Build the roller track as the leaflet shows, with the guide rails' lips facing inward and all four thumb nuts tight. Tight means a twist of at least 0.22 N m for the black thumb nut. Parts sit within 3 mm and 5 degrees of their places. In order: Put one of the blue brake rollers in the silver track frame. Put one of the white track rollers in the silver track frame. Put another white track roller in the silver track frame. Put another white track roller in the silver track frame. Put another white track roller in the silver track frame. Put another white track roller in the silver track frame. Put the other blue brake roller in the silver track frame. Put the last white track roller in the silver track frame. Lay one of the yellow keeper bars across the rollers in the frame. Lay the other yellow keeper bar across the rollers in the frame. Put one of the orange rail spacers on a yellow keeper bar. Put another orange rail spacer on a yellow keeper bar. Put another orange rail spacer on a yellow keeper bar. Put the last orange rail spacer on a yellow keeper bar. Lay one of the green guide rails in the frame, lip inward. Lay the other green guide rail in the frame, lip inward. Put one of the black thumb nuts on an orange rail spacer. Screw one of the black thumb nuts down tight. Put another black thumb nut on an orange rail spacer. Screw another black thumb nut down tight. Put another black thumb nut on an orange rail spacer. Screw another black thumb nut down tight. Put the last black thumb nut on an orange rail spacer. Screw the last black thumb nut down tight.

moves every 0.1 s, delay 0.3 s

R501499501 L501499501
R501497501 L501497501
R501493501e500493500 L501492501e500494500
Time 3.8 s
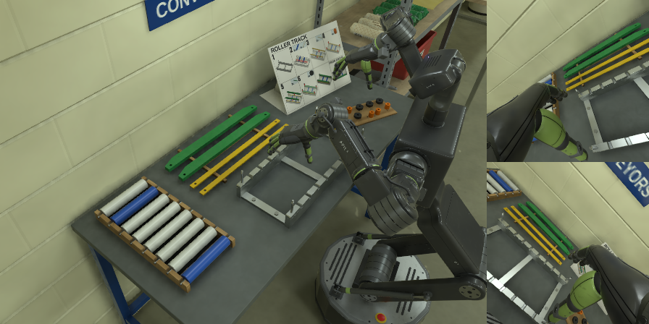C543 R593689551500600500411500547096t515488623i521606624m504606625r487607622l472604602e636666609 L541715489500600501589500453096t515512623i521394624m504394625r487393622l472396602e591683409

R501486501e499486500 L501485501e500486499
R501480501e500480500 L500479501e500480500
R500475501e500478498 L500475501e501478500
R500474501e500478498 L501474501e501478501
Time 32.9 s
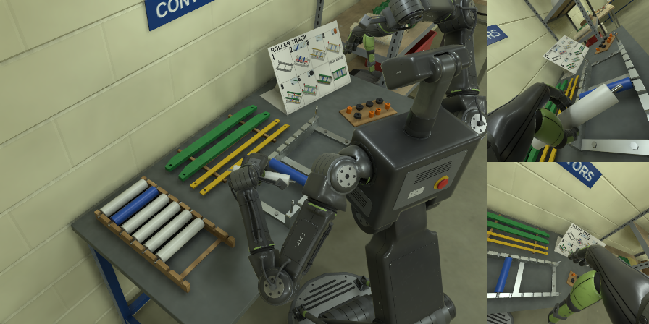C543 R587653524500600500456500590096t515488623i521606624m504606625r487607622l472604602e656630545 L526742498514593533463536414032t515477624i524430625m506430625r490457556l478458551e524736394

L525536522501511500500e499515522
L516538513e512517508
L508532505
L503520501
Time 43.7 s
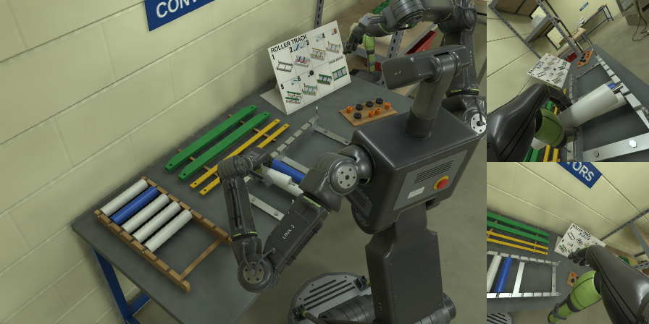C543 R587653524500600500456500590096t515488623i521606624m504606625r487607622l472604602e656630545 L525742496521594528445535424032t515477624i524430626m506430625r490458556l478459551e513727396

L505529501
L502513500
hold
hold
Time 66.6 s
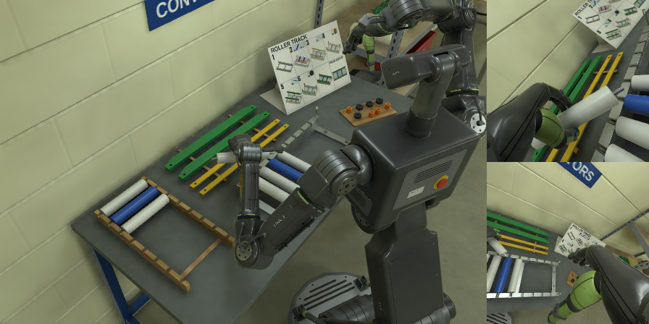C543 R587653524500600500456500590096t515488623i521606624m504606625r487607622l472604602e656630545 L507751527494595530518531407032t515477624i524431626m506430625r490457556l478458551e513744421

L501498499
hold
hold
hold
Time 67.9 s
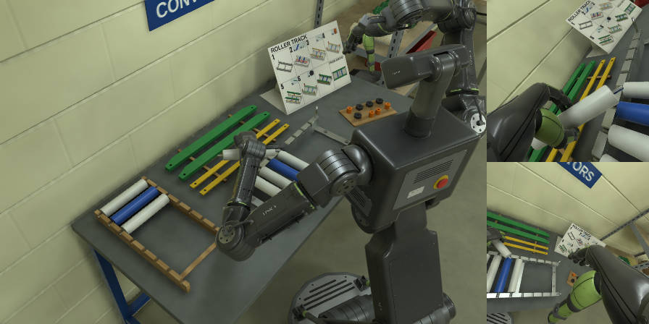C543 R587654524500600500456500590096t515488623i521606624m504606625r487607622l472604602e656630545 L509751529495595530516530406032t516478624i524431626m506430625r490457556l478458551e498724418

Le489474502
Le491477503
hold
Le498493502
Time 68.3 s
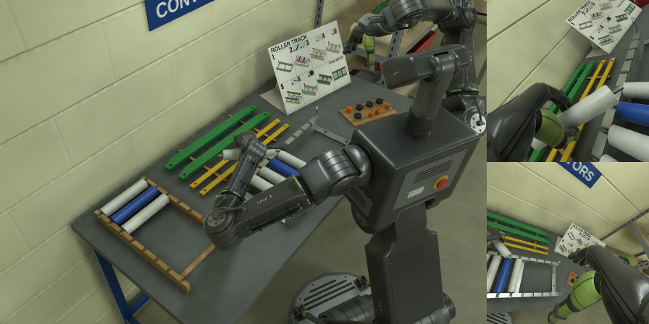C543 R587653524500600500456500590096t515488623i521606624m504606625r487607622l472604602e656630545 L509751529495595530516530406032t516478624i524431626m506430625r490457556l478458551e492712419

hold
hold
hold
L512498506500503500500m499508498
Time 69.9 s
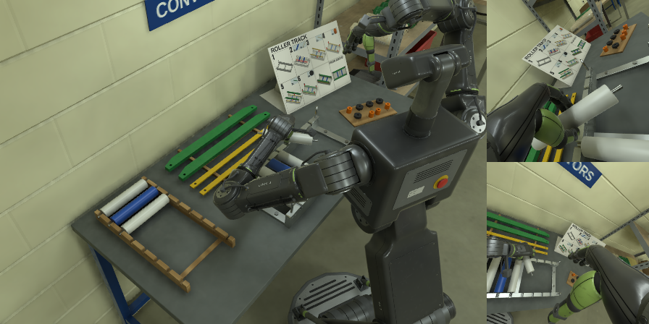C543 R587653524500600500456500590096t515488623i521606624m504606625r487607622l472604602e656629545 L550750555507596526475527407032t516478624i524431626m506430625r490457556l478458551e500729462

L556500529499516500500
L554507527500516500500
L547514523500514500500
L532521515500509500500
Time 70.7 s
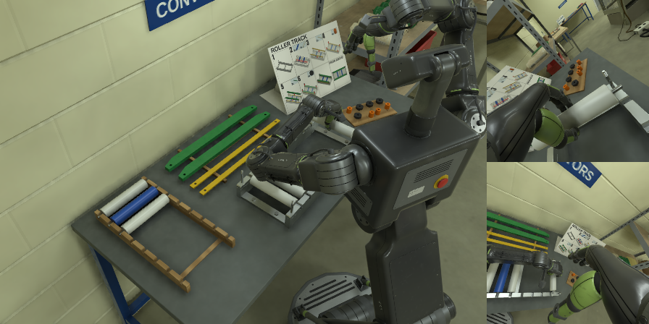C543 R588654524500600500456500590096t515488623i521606624m504606625r487607622l472604602e656629545 L592758577515597518439523424032t516478624i524431626m506430625r490457556l478458551e522730492

hold
hold
hold
L499499498
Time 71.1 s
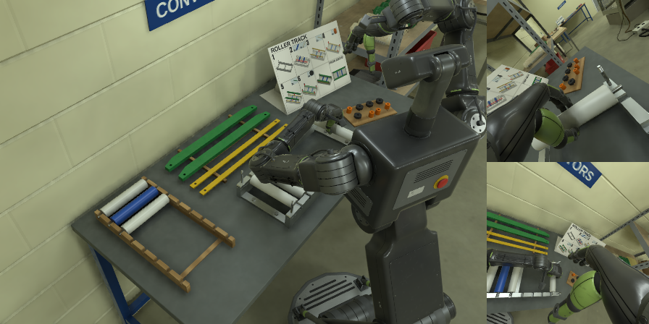C543 R587653524500600500456500590096t515488623i521606624m504606625r487607622l472604602e656629545 L592760577515597519439524424032t515478624i524431626m506430625r490457556l478458551e523731492

hold
L499499498
hold
hold
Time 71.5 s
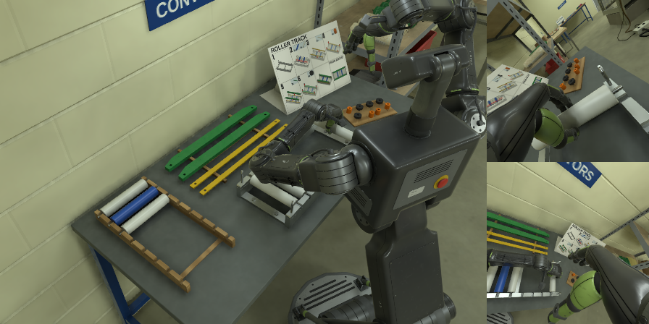C543 R587653524500600500456500590096t515488623i521606624m504606625r487607622l472604602e656630545 L591760577515597519440524424032t515477624i524431626m506430625r490457556l478458551e523732491

hold
L501507500
L501515500501499501500
L502516499
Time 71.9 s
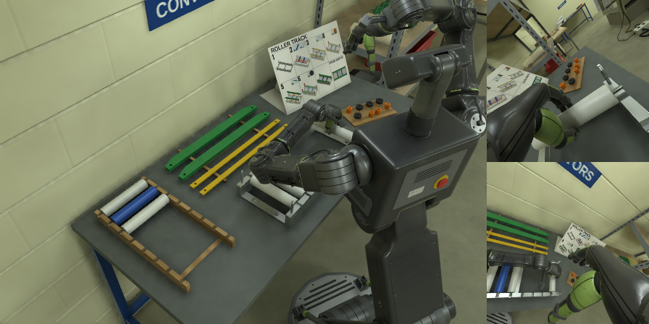C543 R587653524500600500456500590096t515488623i521606624m504606625r487607622l472604602e656630545 L591761577516597519440524424032t515477624i524431626m506430625r490457556l478458551e522732491

L501512499
L501510499
L500509499
L500505499
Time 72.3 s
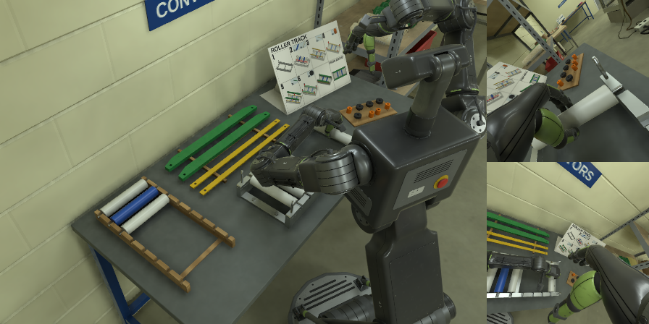C543 R587653524500600500456500590096t515488623i521606624m504606625r487607622l472604602e656630545 L592767577515597519440524424032t515477624i524431626m506430625r490457556l478458551e524734490

hold
hold
Lt500490498i500505499m500504499
Lt500501500i500501500m500501500
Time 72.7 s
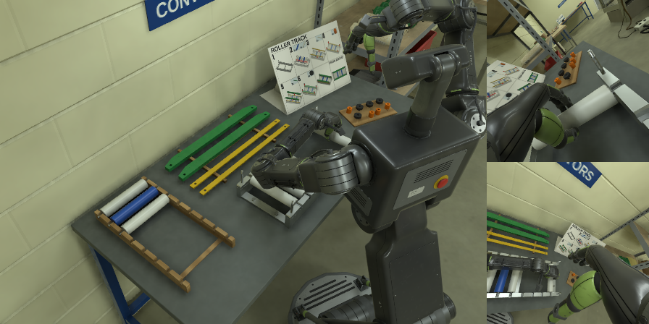C543 R587653524500600500456500590096t515488623i521606624m504606625r487607622l472604602e656630545 L592770577515597520440524424033t515478624i524430626m506430625r490457556l478458551e525735489

Lt500502500i500498500m500498500
Lt500504500i500496500m500496500
Lt500503500i500496500m500496500
Li500496500m500497500
Lm500498500r500501502l500501501
Lr500502506l500501504
L500491498r500502504l500502504
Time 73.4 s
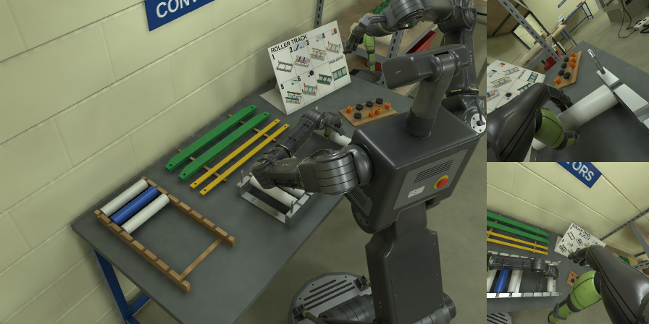C543 R587653524500600500456500590096t515488623i521606624m504606625r487607622l472604602e656630545 L592770577514597519440524424041t515482624i524426626m506426625r490457556l478458551e525735489

L499478497r500502506l501502506
L495465495r500501505
L490455493l501501504
L478458486500496500500r500500502
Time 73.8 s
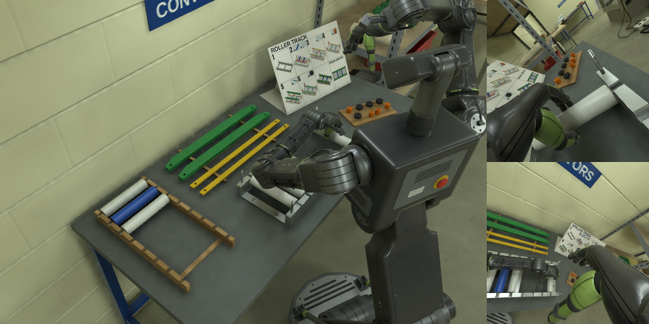C543 R587653524500600500456500590096t515488623i521606624m504606625r487607622l472604602e656630545 L592767577515597520440524424043t515482624i524424626m506424625r490459560l478460555e524734490

L461471476500489499500e468491476
L448485469501484499500r500500501
L444494466501484499500
L444499465500485499500
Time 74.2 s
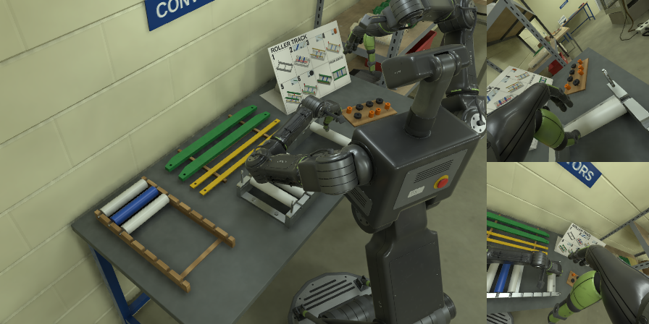C543 R588653524500600500456500590096t515488623i521606624m504606625r487607622l472604602e656629545 L582750571513597521446525420043t515483624i524424626m506424625r490460565l479461559e514729486

L445501466500485500500
L452501470500487500500
L463500478500490500500
L471499483500492500500
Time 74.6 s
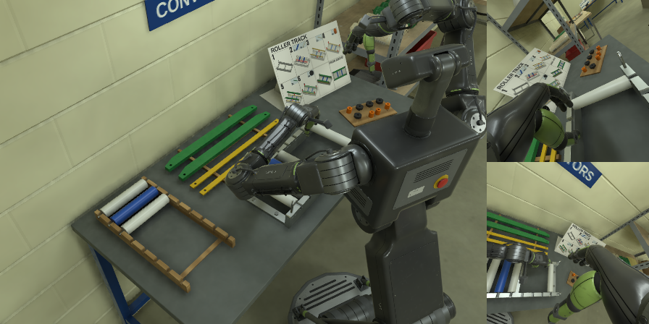C543 R587653524500600500456500590096t515488623i521606624m504606625r487607622l472604602e656629545 L557748556509596525467527410043t515483624i524424626m506424625r490460566l479461559e501728464

L474500484500492500500
L480500487500494500500
L491499494
hold
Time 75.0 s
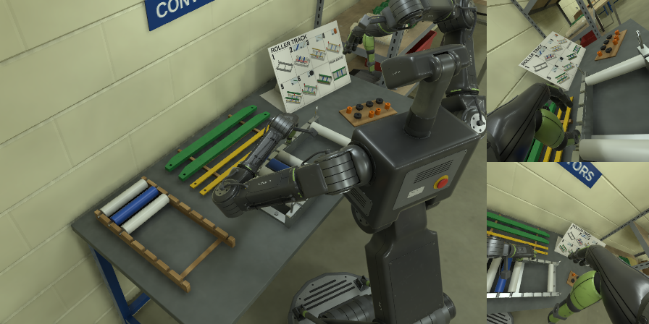C543 R587653524500600500456500590096t515488623i521606624m504606625r487607622l472604602e656629545 L543748547506596527480528406043t515483624i524424626m506424625r490460566l479461559e495725449

L501499500
hold
hold
Le507513500
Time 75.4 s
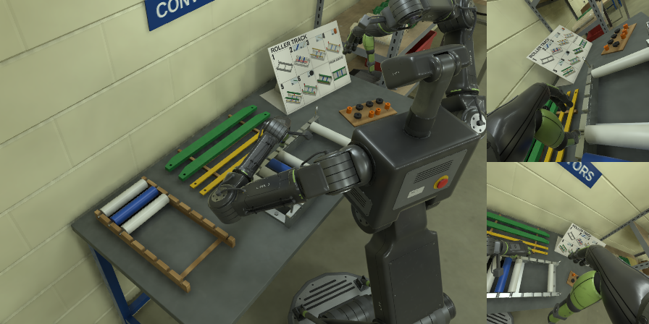C543 R587653524500600500456500590096t515488623i521606624m504606625r487607622l472604602e656629545 L540748546506596527481528406043t515483624i524424626m506424625r490460566l479461559e494724446

Le514523500
Le516525500
Le517523501
Le515520501
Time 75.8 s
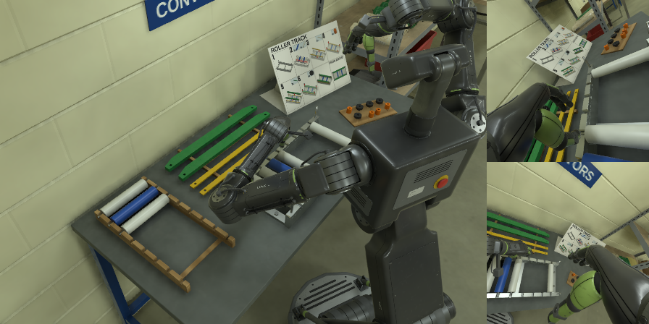C543 R587654524500600500456500590096t515488623i521606624m504606625r487607622l472604602e656630545 L540748546506596527481528406043t515483624i524424626m506424625r490460566l479461559e497729446

hold
hold
hold
hold
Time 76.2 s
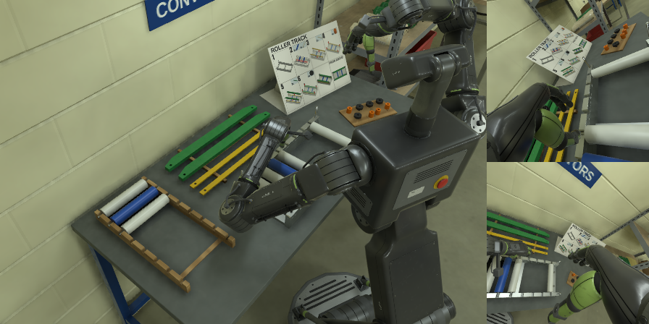C543 R587653524500600500456500590096t515488623i521606624m504606625r487607622l472604602e656630545 L540749546506596527481528406043t515483624i524424626m506424625r490460566l479461559e503737446

L490499493501497500500
L479499486501493500500
L473499483501492500500
L471498482501492500500
L461499477500490500500
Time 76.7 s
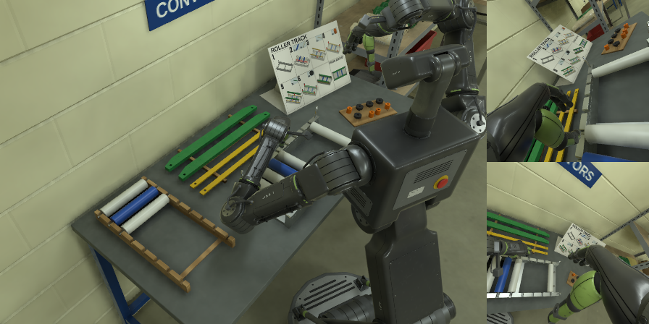C543 R587653524500600500456500590096t515488623i521606624m504606625r487607622l472604602e656630545 L537749544505596528484528405043t515483624i524424626m506424625r490460566l479461559e501735441

L452499472500487500500
L448498469501485500500
L446498467501485501500e494461452
L449499469501486501500e497460459
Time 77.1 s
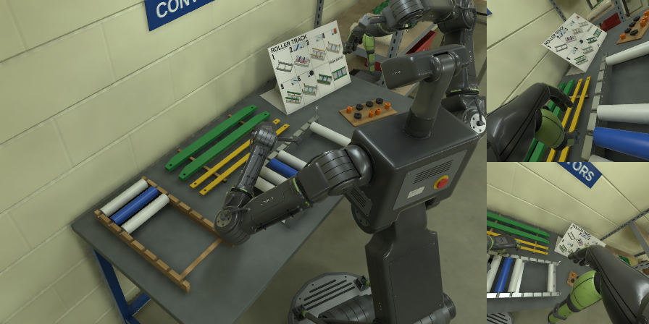C543 R587653524500600500456500590096t515488623i521606624m504606625r487607622l472604602e656630545 L521748535501596529498529404043t515483624i524424626m506424625r490460566l479461559e497726425

L453499472501487500500e506479466
L452500471501487500500e515499470
L448500469500485501500e518507472
L445500467500485501500
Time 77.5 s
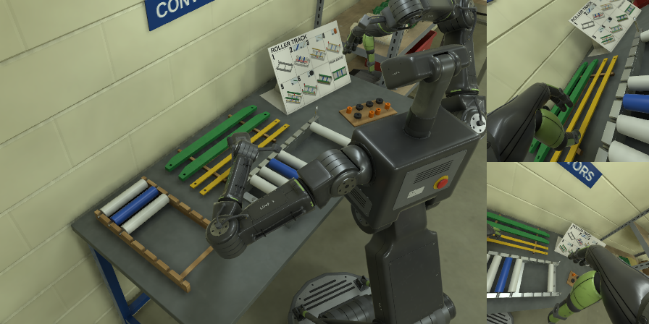C543 R587653524500600500456500590096t515488623i521606624m504606625r487607622l472604602e656630545 L496748520494595531521531407043t515483624i524424626m506424625r490460566l479461559e497712407

L446499467501485501500
L447500467501485501500
L446500466500484501500
L447500467500485501500
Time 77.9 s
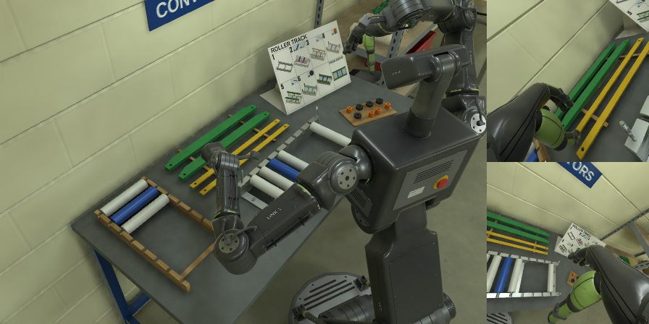C543 R587653524500600500456500590096t515488623i521606624m504606625r487607622l472604602e656630545 L476748508488595530537532413043t515483624i524424626m506424625r490460566l479461559e505715397

L446499467501485501500
L446502467501484501500e502501498
L446505468501484501500
L451514471500485501500
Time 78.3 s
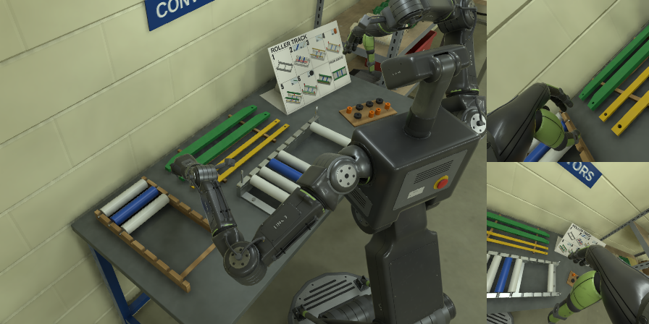C543 R587653524500600500456500590096t515488623i521606624m504606625r487607622l472604602e656630545 L449748491480594528558534426043t515483624i524424626m506424625r490460566l479461559e509718393

L459525475500488502500
L473531483500492501500
L488532492500497501500
L497522498
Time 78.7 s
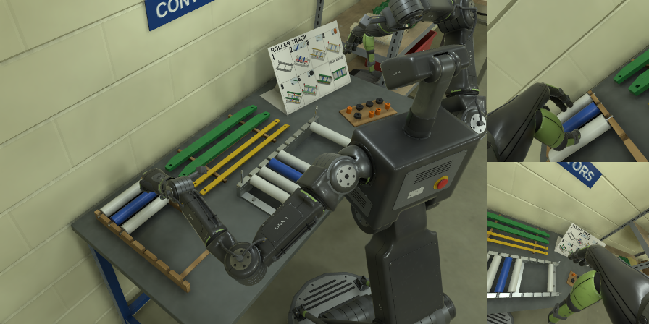C543 R587653524500600500456500590096t515488623i521606624m504606625r487607622l472604602e656630545 L429753479474594524571535439043t515483624i524424626m506424625r490460566l479461559e508719395

L501509500
L502500500
hold
hold
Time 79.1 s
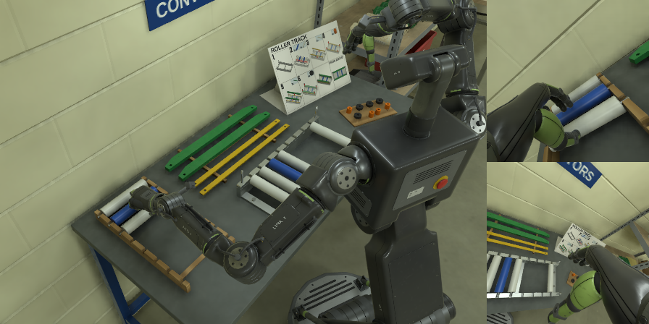C543 R587653524500600500456500590096t515488623i521606624m504606625r487607622l472604602e656630545 L423764476472593523573536442043t515483624i524424626m506424625r490460566l479461559e508722397

hold
hold
L502498500
L503498500
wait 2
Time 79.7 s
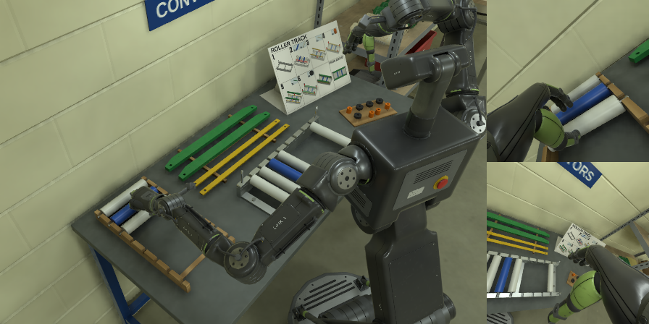C543 R587653524500600500456500590096t515488623i521606624m504606625r487607622l472604602e656630545 L424765476472593523573536442043t515483624i524424626m506424625r490460566l479461559e508722397

L500507502
L498515503
L498517504
L498515503500499500500
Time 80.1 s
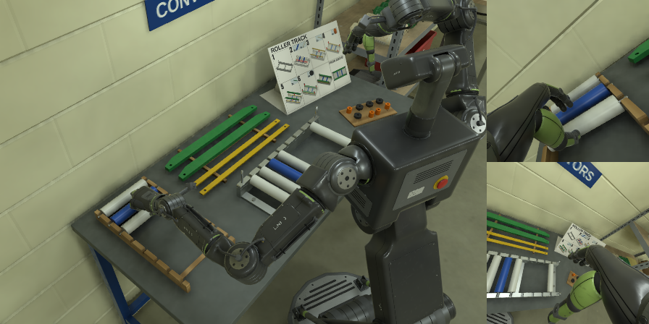C543 R587653524500600500456500590096t515488623i521606624m504606625r487607622l472604602e656630545 L424765476472593523573536442043t515483624i524424626m506424625r490460566l479461559e508722398

L498514503
L499512502500500500500
L500506501
L501500500
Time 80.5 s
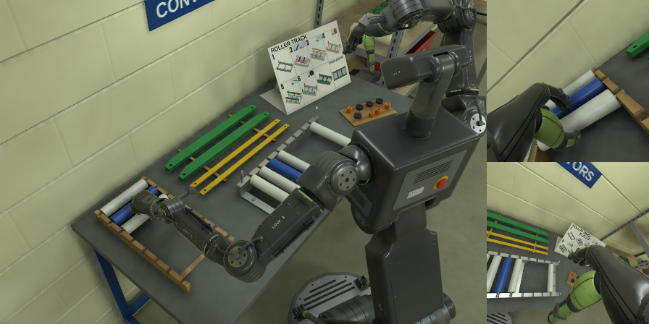C543 R587653524500600500456500590096t515488623i521606624m504606625r487607622l472604602e656630545 L422773478472593522573536442043t515483624i524424626m506424625r490460566l479461559e507725401

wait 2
Lt500495500i500506500m500505500
hold
Li500506500m500505500
Lt500501500i500507500m500505500
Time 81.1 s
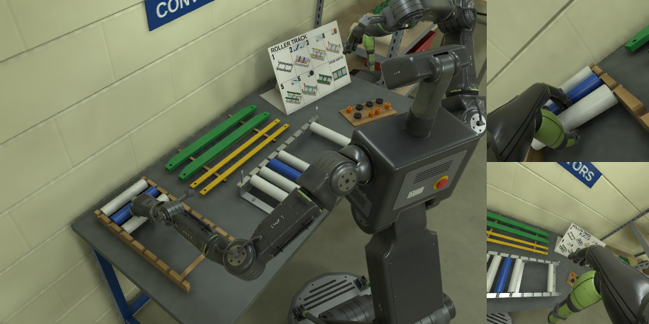C543 R587653524500600500456500590096t515488623i521606624m504606625r487607622l472604602e656630545 L422775478472593522573536442041t515482624i524426626m506425625r490460566l479461559e507726402

Lt500498499i499503499m500502499
Lt501489498i499505498m500504498r500500498l500499498
Lt502480496i499507498m500506498r500500497l501500497
Lt502479495i499509497m500508497r500500497l501500497
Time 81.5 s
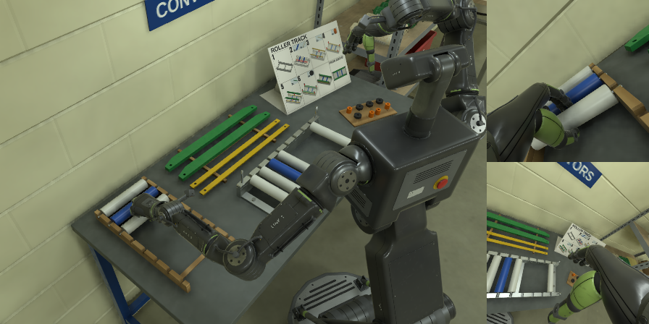C543 R587653524500600500456500590096t515488623i521606624m504606625r487607622l472604602e656630545 L422775478472593522573536442035t515481624i524431626m506430626r490460566l479461559e507726402

Li499510497m500509497r500500497l501500497
Lt501480495i498511497r500500497
Lr500500497l500500498
Lr500500497l500500498
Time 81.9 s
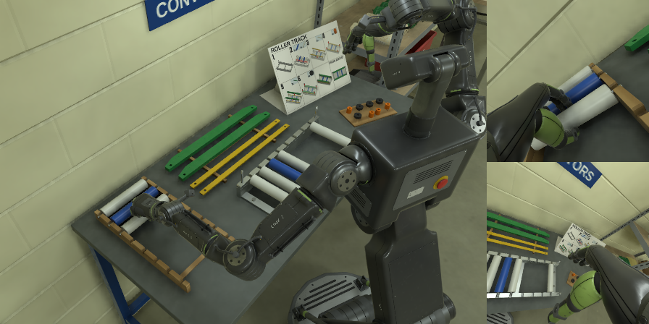C543 R587653524500600500456500590096t515488623i521606624m504606625r487607622l472604602e656630545 L422776478472593522573535442032t515478624i524431625m506431625r490460563l479461556e507726402

L501491500
L501478500r500499498l500499498
L504463501
L509452504
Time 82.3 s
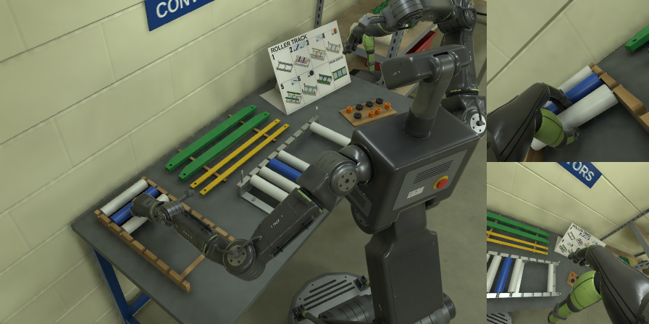C543 R587653524500600500456500590096t515488623i521606624m504606625r487607622l472604602e656630545 L422775478472594522573535442032t515478624i523431625m506431625r490460559l479461553e507726402

L521453511500504500500i499510498r499499498l500499499
L539466519500511500500
L553482525500516500500e504491488
L558491528500517500500t502480495r500498499l500499499
